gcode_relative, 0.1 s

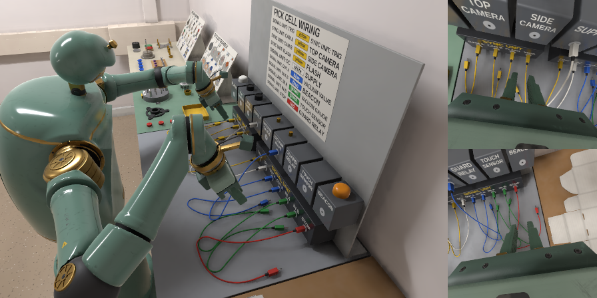R 455 -379 257, 50 0 -87, 0 -100 0, 22. L 574 139 168, 50 -2 -86, -5 -100 0, 22. Camera 281 -844 742, 23 78 -58, 96 -29 0

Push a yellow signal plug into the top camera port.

T1 G91 G1 X-0.1 Y0.0 Z0.0
T2 G91 G1 X0.5 Y15.3 Z-17.5 A-0.1 B0.1 C-1.8 S21.7
